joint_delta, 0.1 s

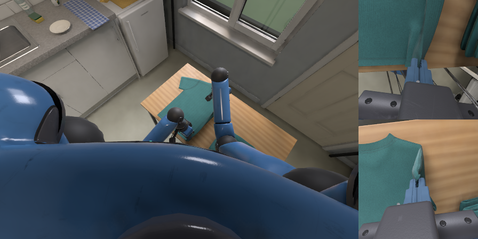R joints -17 18 95 -22 -112 37, 538 -159 932, 10 -34 -94, -50 -83 25, 4. L joints -33 -14 124 22 -105 10, 270 -3 893, -13 -35 -93, -48 -80 36, 5. Torso joints 720. Base. Camera 85 12 1620, 36 8 -93, 21 -98 0

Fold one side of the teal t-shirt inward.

R470540428482505528498 L546495490544503464502
